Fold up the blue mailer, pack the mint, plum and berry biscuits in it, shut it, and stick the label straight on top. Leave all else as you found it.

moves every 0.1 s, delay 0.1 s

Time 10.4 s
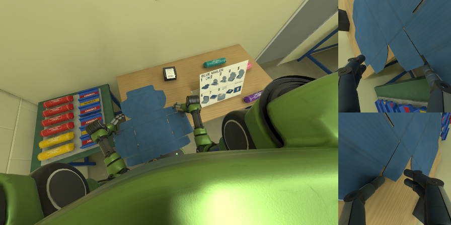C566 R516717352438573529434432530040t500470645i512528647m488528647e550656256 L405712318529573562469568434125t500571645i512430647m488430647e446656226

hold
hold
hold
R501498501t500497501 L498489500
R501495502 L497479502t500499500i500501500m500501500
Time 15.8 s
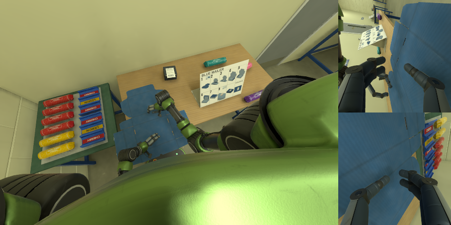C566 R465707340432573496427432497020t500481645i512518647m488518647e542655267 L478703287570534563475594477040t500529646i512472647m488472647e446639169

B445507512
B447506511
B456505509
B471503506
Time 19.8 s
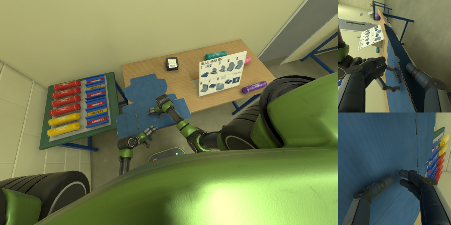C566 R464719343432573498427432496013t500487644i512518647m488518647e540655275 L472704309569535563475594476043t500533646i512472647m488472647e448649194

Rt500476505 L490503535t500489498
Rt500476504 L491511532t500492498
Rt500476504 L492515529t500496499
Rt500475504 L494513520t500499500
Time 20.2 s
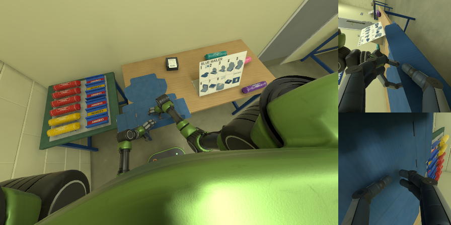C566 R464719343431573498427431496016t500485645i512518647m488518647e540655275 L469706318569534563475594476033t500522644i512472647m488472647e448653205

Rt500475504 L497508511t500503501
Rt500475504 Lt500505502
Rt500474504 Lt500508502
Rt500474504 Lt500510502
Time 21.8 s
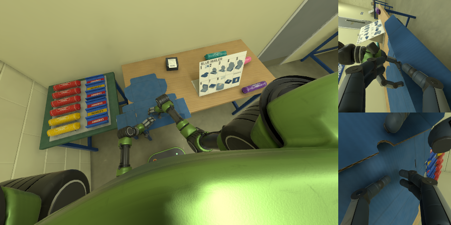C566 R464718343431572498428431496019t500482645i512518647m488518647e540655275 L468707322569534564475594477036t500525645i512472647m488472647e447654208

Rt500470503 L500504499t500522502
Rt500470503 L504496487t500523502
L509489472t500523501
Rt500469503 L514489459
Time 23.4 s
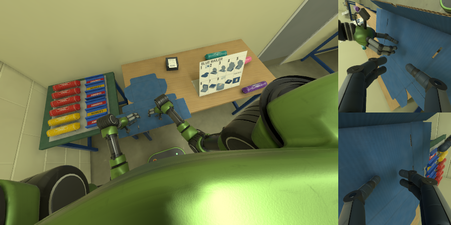C566 R466712333438578492423437486039t500462649i512518647m488518647e543656270 L434697327560562550447578467039t500530646i512474647m488474647e446656224

R508495472501488496500t500518497 L446520533497501504500t500497500
R509498473500488496500t500516497 L446522533497502504500
R510500474499488497500 L447522532498503503500i500501500m500501500
R510503473499489497500t500505499 L447522532498504503500t500499500i500501500m500501500
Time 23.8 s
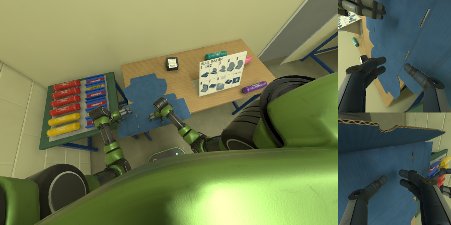C566 R469712325442580485423441476022t500479646i512518647m488518647e546656265 L418704337560565547444576466037t500528645i512474647m488474647e437655242

R510505473499491498500 L447523531499505502500i500501500m500501500
R509508473499493498500 L447523531500507502500i500499500m500499500
R508509475499495498500 L450522528501508501500i500499500m500499500
R506507483 L465515519
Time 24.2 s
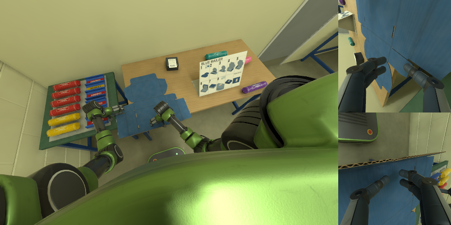C566 R473714315447582478424443469020t500481646i512518647m488518647e550656261 L398713349563566541440575472037t500527645i512474647m488474647e423649259

L482508509
R502501497
hold
hold
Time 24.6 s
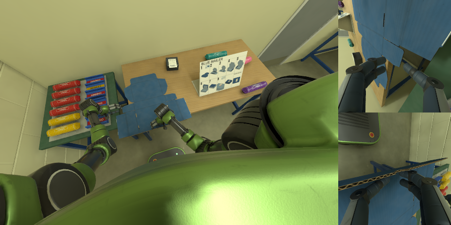C566 R473715314447582478424443469020t500481646i512518647m488518647e551656260 L395714350564566540440575472037t500527645i512474647m488474647e420646263

L502499500500500501500
L501499500
hold
R500500500
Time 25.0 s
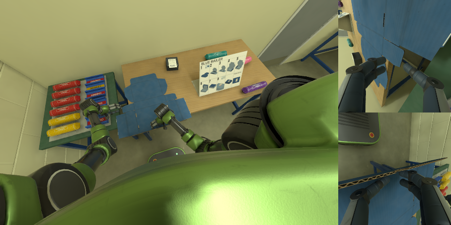C566 R473715314447582478424443469020t500481646i512518647m488518647e551656260 L395714350563566540439574472037t500527645i512474647m488474647e420646263

hold
hold
R501500499
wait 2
R499505502 L500499501
R497510504 L500499502
R497512504 L499499503
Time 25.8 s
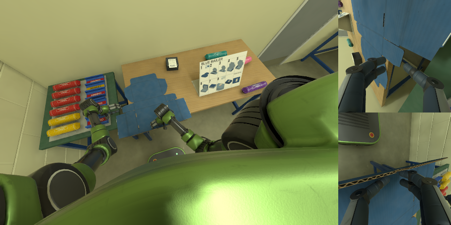C566 R472717315447582478424443469020t500481646i512518647m488518647e550656261 L395714351563566540439574472037t500527645i512474647m488474647e419646264

R498511502 L499500503
R500509500 L499500503500501500500
R501509499 L499500502
R500507499t500496501
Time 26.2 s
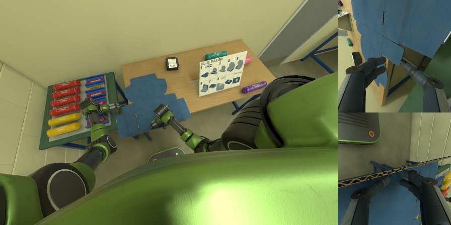C566 R472719315447582478424443469016t500485644i512518647m488518647e549656262 L395714352563566540439574473037t500527645i512474647m488474647e418645265

Rt500494502
Rt500492503 L500499500
Rt500491503
Rt500491504
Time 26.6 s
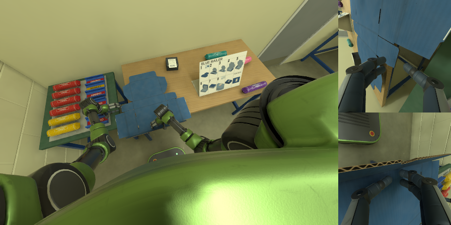C566 R472720316447582478424443469015t500485644i512518647m488518647e549656262 L394714352563566540439574473037t500527645i512474647m488474647e418645266

Rt500490504
Rt500490504
Rt500489503
R501503499
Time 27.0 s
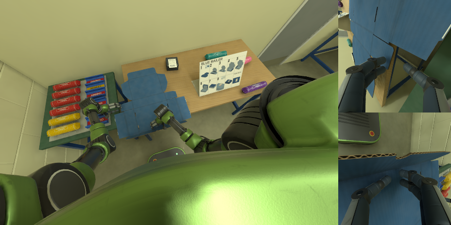C566 R472720316447582478424443469018t500483645i512518647m488518647e549656262 L394714352563566540439574473037t500527645i512474647m488473647e418645266

hold
Rt500489503 L502499500
L510500503
L520500506
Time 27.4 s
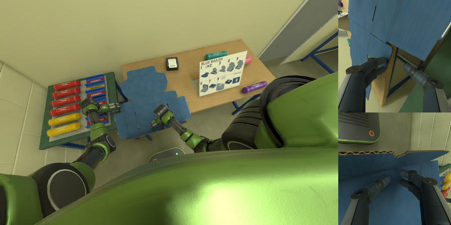C566 R472720316447582478424443469018t500483645i512518647m488518647e549656262 L395714353563566540439574473037t500527645i512474647m488473647e419645266

Rt500488502 L527500508
L530500508
L530501508
R502501499t500488503 L528501508
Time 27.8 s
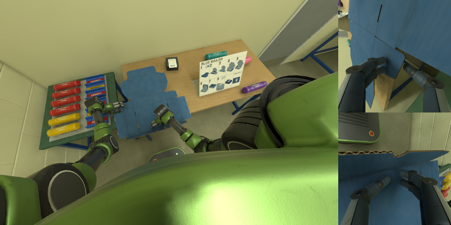C566 R472720316447582478424443469018t500482645i512518647m488518647e549656262 L404714355563567540439574473037t500527645i512474647m488473647e423646265

R501494499t500487503 L519501506t500495499i500504499m500504499
R500487501500502500500 L509501502t500490497i500508498m500508498
R493484508500507502500 L502501499t500483495i500513497m500513497
R485486515499513505500 L500501498t500484494i500513496m500513496
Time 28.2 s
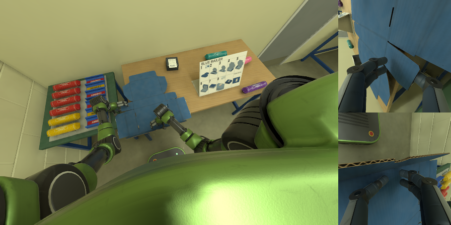C566 R471717316446582480424442471027t500474647i512518647m488518647e549656262 L409715357563566540439574473022t500519643i512480645m488480645e425647265

R478489521499517507500t500497501 L499501498t500486495i500511497m500511497
R475491523498519508500t500501500 L499501498t500495498i500504499m500504499
R474492524499519508500t500506499 L499501498t500496500i500504500m500504500
R475494522499518508500t500509498 L499501498
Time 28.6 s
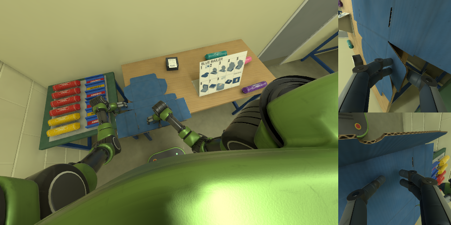C566 R463714324436576490425436488029t500472648i512518647m488518647e546656265 L408716356563566540439575473004t500509640i512489643m488488643e424647265

R480500516499513505500t500508498 L499501498t500490497i500509498m500509498
R486507507 L498501499t500490495
R491512502t500503499 L498501499t500490495i500508497m500508497
R494514499 L498501499t500487494i500511496m500511496
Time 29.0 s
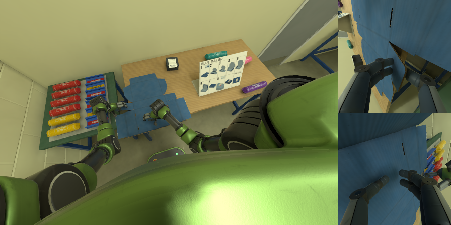C566 R456715328432574497426432497021t500480646i512518647m488518647e543656268 L408716356564566540439575473000t500508641i512490644m488490644e424647265

R497514499 L499502498
R499512499 L499502498
R500511499 L499502498i500511495m500512495
R501511499t500498501 Lt500487494i500512495
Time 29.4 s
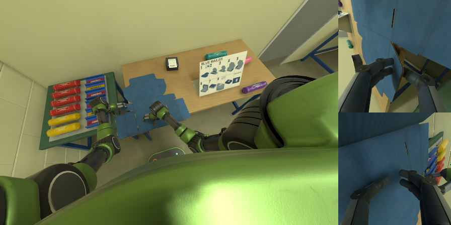C566 R455719328432574497427432497016t500485644i512518647m488518647e542656269 L407717356564566540439575473000t500507641i512491644m488490644e424647265

R500510499t500495502 L499501499
Rt500491504
Rt500488505
R498505499500500501500t500486506 L500500499
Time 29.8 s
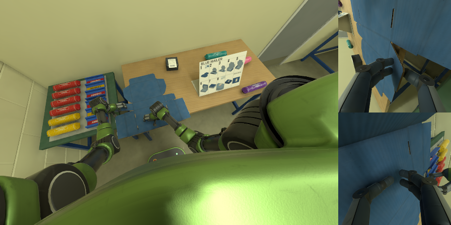C566 R455720329432574497426432497011t500490642i512518647m488518647e541656270 L406718356564566540439575473000t500507641i512491644m488490644e423646266

Rt500483506
Rt500482506
Rt500480506 L501499499500500501500
R499509499t500479506 L505494500498502507500
R499511499t500477507 L509489502496503513500
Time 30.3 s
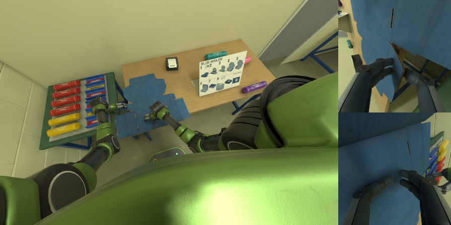C566 R455720329432573498427432497012t500489643i512518647m488518647e541656270 L406717356563567540439574473000t500507641i512491644m488490644e423647266

Rt500476507 L513485503494505518500
Rt500473507 L515484503493505520500
R498511499t500471507 L517484504493505520500
Rt500469507 L518486504493504520500
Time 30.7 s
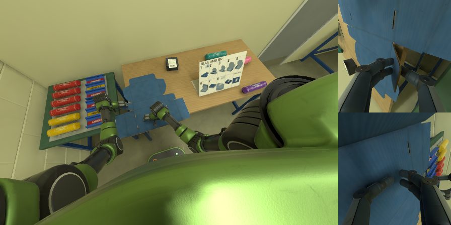C566 R455720329432573498427432497011t500490642i512518647m488518647e541656270 L410713358550580532424558472000t500506641i512491644m488491644e429648266

Rt500467507 L520488504493504520500
Rt500465507 L521489505492503521500i500513494m500513495
Rt500464507 L522490505492503521500
Rt500463507 L522490504494503520500
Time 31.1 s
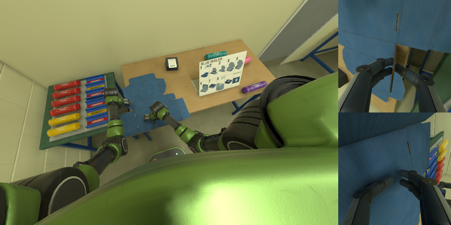C566 R455720329432573498427432497012t500489643i512518647m488518647e541656270 L416709359530592523411536472000t500506641i512491645m488491644e435648268

Rt500463506 L519491496501501518500
Rt500462506 L516491488508500515500
Rt500461506 L513492480514499510500t500487493i500514493m500513494
Rt500460505 L511493476516500505500
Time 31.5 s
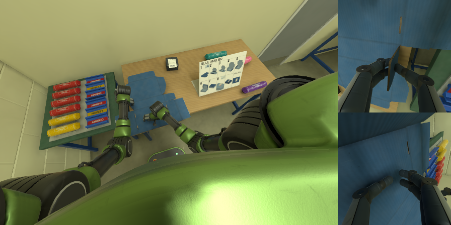C566 R455720329432573498427432497013t500488643i512518647m488518647e541656270 L422706357509596528405517474000t500506641i512492645m488492644e441651260

L509496474513500501500
L508499473510501499500
L508502474507501498500
L508505474504500498500
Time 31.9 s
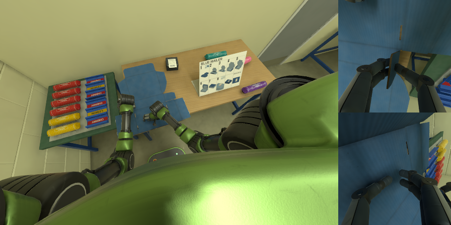C566 R455719329432573498427432497015t500486643i512518647m488518647e541656270 L424706350508591540405519476000t500507642i512492645m488492644e443655245

L508509476503500498500
L508512477502500498500
L507515478501500498500
L507517480499500498500
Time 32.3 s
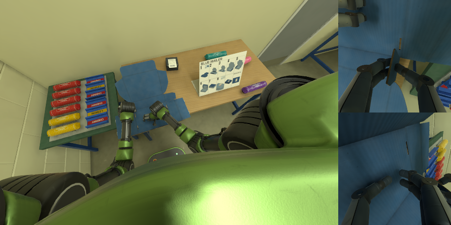C566 R455719330432573498427432497015t500486643i512518647m488518647e541656271 L427709342510589545405522477000t500507642i512492645m488492644e443656236

L505513486
L503508492
hold
hold
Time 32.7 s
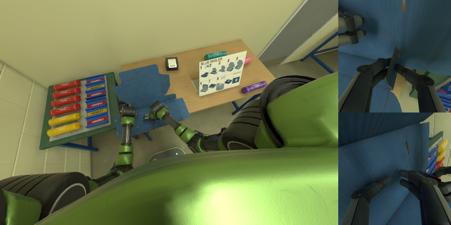C566 R455719330432573498427432497015t500486643i512518647m488518647e541656271 L428712339511589544405523477000t500507642i512492645m488492644e443656233

L501502498499500499500t500485492m500511495
L501502498498499499500
L504503499495495497500
R501514499 L506504501491490495500
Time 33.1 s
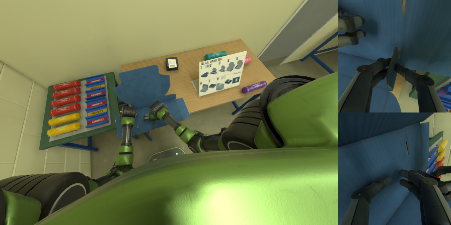C566 R455719330432573498427432497015t500486643i512518647m488518647e541656271 L428712339511589544406523475000t500506642i512492645m488492644e443656234

R501513499 L509505502488486493500
L510505503486484492500
R501513499 L510506503486484491500
R501513499 L509506503486484491500
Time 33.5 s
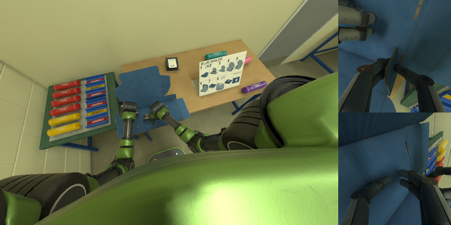C566 R455719330432573498427432497016t500485644i512518647m488518647e541656271 L431713340512594532415527454000t500505641i512492645m488491644e443655243

R501512499 L509506504488483492500t500487494i500515492m500513495
L510506504491482493500
R501512499 L510506505495480494500
L510506506499479495500
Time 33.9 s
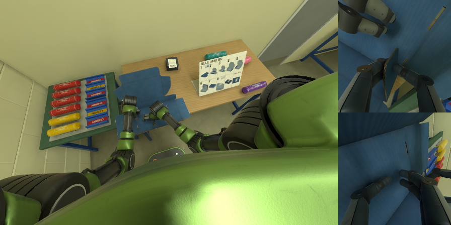C566 R455719330432573498427432497017t500484644i512518647m488518647e541656271 L434714342513595527430528435000t500504640i512491645m488490645e443654252

R501511499 L510507506501479496500
L510507506502480497500t500490495i500516491m500515494
L509509505504482498500
R502511499 L508510503505485498500
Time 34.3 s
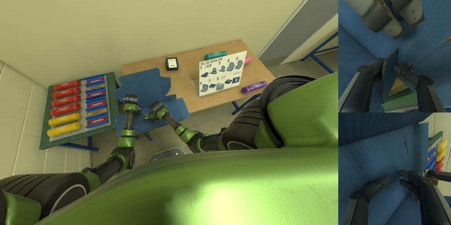C566 R454719330432573498427432497018t500483644i512518647m488518647e541656271 L437715344509594533445532423000t500503640i512491646m488490645e443653254

L506509501
L503507500
Rt500466504 L502505501500499499500t500491497i500518490m500516493
hold
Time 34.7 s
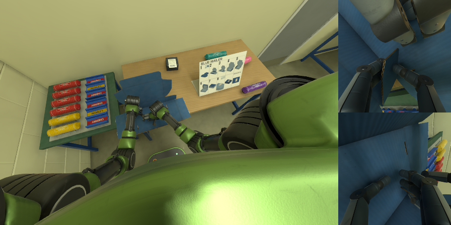C566 R454718330431573498427431497018t500482644i512518647m488518647e541656271 L438716344506593537452535420000t500503640i512491646m488490645e443654252

L501504500
L501504500
R503511499
R506503500
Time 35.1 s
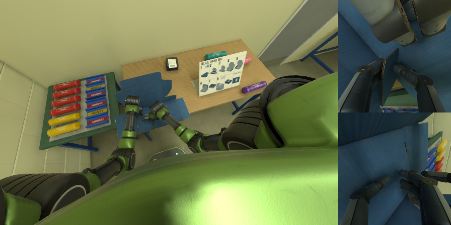C566 R454718330431573498427431497019t500482644i512518647m488518647e541656271 L438716344506593537452535420000t500503640i512491646m488490645e443654252

R511495502t500467504
R521489505
R531485509t500472502i500501500m500501500 L501504500
R540483519501499500500t500479501 Lt500492497
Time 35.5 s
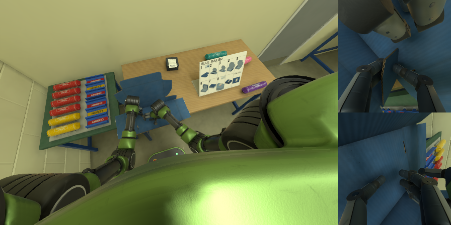C566 R460714331432573497427431497037t500464648i512518647m488518647e543656268 L438716344506593537452535420000t500503640i512490646m488490645e444654252

R545480529503499502500t500496499
R548479536504498503500t500520496i500496498m500497498
R550479539505497504500t500534493i500492497m500492497
R552481539505496504500t500535490i500488495m500488495 Lt500493498i500519489
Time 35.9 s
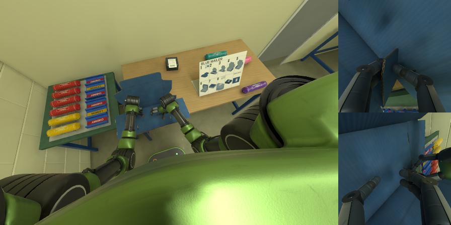C566 R475707342429571498430429493026t500473646i512516645m488516645e546656267 L438716344506593537452535420000t500503640i512490646m488490645e443654251

R553483539506496504500t500501499i500507501m500506501
R554485538506495504500t500493503 L500505499
R555488538507495504500m500512503
R555491539507494504500t500495501i500506501
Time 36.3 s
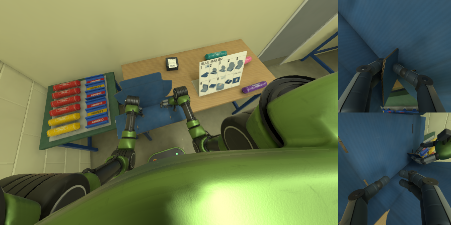C566 R493702355426567499434426484026t500478645i512520646m488520646e547656270 L438716344506593537452535420000t500504640i512490646m488490645e443654251

R555493540508494504500t500497500i500504500m500505500
R554497540508493505500i500503500m500503500
R552501542509493506500t500496500i500504500m500504500
R546509546510493508500
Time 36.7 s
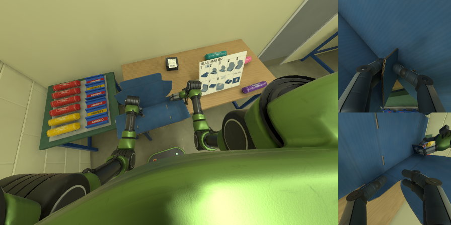C566 R514701371421561498442424470034t500474645i512525646m488525646e548655279 L438717344506593537452535420000t500504640i512490646m488490645e443654251

R535515547511492510500t500496500i500504500m500504500
R510520539510491511500t500498500 Lt500493498i500520488m500516492
R484521526508489511500
R462516508504484508500 L500505499
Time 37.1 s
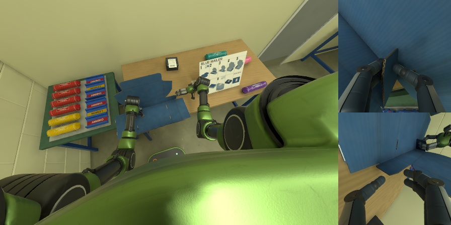C566 R518706383414551495455421457040t500471645i512528646m488528646e551651293 L438717344506593537452535420000t500504640i512490646m488491645e443654251

R454509493502481505500
R469502476501485503500
R489500463
R501499454
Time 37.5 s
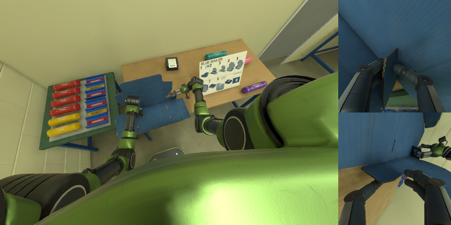C566 R508708377414547481468420449040t500471645i512528646m488528646e549651294 L438717343506593537452535420000t500504640i512490646m488491644e444654250

R499499451
R489500452
R479501455
R470501462
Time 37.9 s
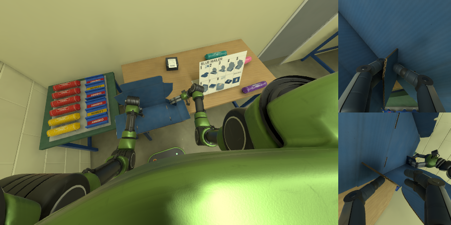C566 R505708361414547481467420449041t500470645i512528646m488528646e548655277 L438717344506593537452535420000t500504641i512491646m488491645e443654251

R466500469
R473500480
hold
hold
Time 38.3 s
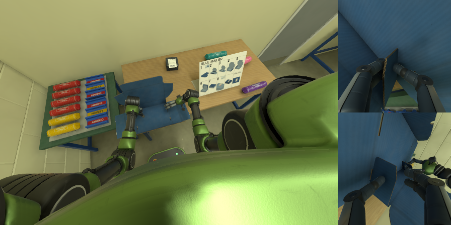C566 R496708354414547481468420449041t500470645i512528646m488528646e548656270 L438717344506593537452535420000t500504641i512491645m488491645e443654251

R499500499t500501500 Lt500494498i500521487m500515493
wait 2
Rt500502500
R499499499t500502501
R498499499
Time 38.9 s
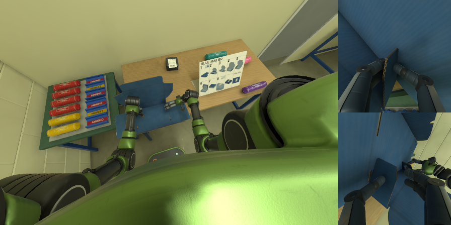C566 R496708353414547481468420449040t500471645i512528646m488528646e548656270 L438717344506593537452535420000t500504641i512491645m488491644e443654251

hold
hold
hold
R520498505491506500500t500500499
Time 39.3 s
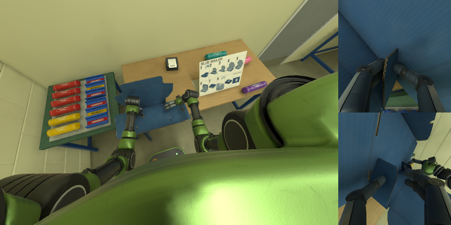C566 R496708353414547481468420449040t500472646i512528646m488528646e548656270 L438717344506593537452535420000t500504641i512491645m488491644e443654251

R540495509483512499500
R556495505480516499500 L499504500
R560497494481515499500t500499500 L500505500
R559500482484513499500
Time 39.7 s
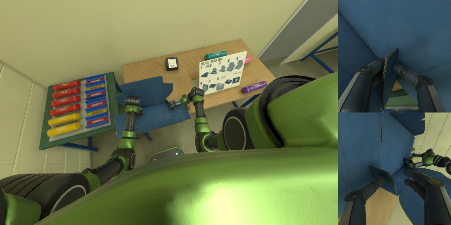C566 R511707355411544485461412471040t500472645i512528646m488528646e549656272 L438717344506593537452535420000t500504641i512491645m488491644e443654251

R557501474486511499500 L499505499
R554501468488509499500 L499506499
R551502463489508500500 Lt500494499i500521486
R542501456492506500500
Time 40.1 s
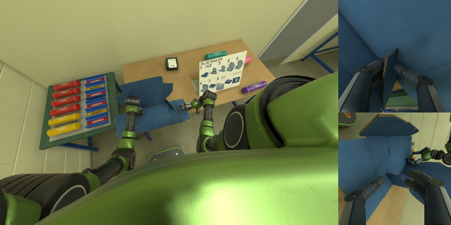C566 R531707346410543490458410490040t500471646i512528646m488528646e550656267 L438717344506593537452535420000t500504640i512491645m488491644e443654251

R530502448 L499507500
R512501443498500499500
R495502444499497499500 L499508499
R472504457499494500500
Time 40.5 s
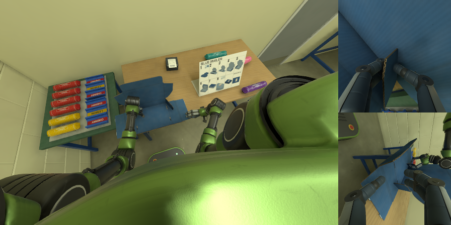C566 R537708328410543491458410495040t500471646i512528646m488528646e545656254 L438717344506593537452535420000t500504641i512491645m488491644e443654252

R456505476499492500500 L499508499
R457500503500496500500 Lt500488494i500514494m500513495
R467493525500501500500
R472488538
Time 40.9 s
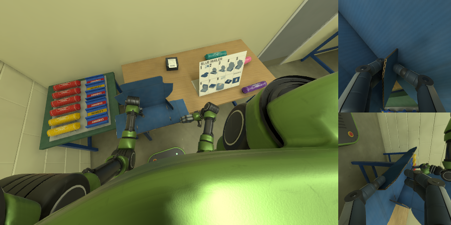C566 R525708325411543486458410493040t500471646i512528646m488528646e545655250 L438718344506593537452536420000t500503639i512490645m488490645e443654252

R470487539 Lt500490496i500516493m500515494
R463489533
R457490524
R452493511
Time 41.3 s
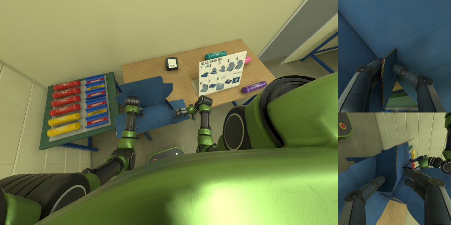C566 R513704337410543487458409494041t500471646i512528646m488528646e548656257 L438718344507593537452536420000t500503639i512489646m488490645e443654252

R451495499
R453497487500496500500
R457499478500491500500
R465500472500485500500 Lt500491497i500518492m500516493
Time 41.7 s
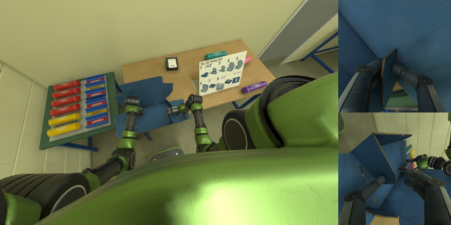C566 R497703334411543483458410492041t500470646i512528646m488528646e549656257 L438718344507593537452536420000t500503639i512489646m488490645e443654252

R475500473500484501500
R492500489500493501500 Lt500490495i500516493m500515494
R508500508500505501500t500501499
R522500522500514500500
